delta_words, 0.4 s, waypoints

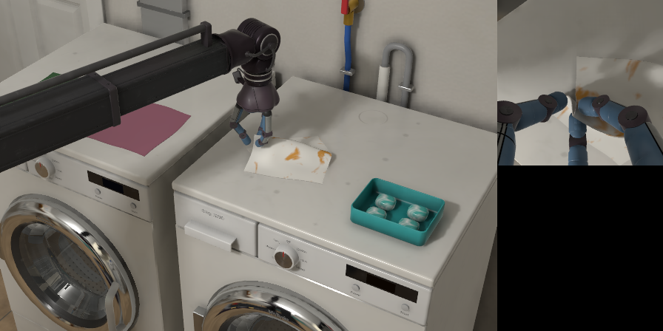R 13 962 1438, 0 100 0, 100 0 -1, 11, tips 0 -23 147, 8 2 145, -8 2 146. Camera 1867, 0 58 81, 100 1 0

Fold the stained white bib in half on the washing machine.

R up 48 close 11t500501500i494499498m506499497
